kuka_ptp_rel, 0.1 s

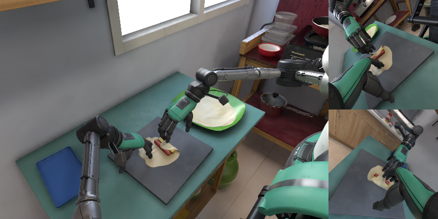R joints 68 42 -69 106 85 -55 -23, 463 -4 61, 2 11 -99, 20 97 11, 81, tips 15 -1 125, 21 95 125, 4 95 125, -13 95 121, -28 95 107. L joints 74 49 -72 86 107 -74 -69, 503 162 30, 1 4 -100, 16 99 4, 93, tips 15 7 125, 24 -100 126, 7 -101 125, -10 -40 66, -21 -39 59. Torso joints 229. Base. Camera 150 411 611, 51 -57 -65, -74 -67 0

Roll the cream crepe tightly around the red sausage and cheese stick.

L: PTP_REL {A1 -0.14, A2 0.47, A3 0.12, A4 0.13, A5 0.00, A6 0.01, A7 0.01}
L: GRIP(92.3)
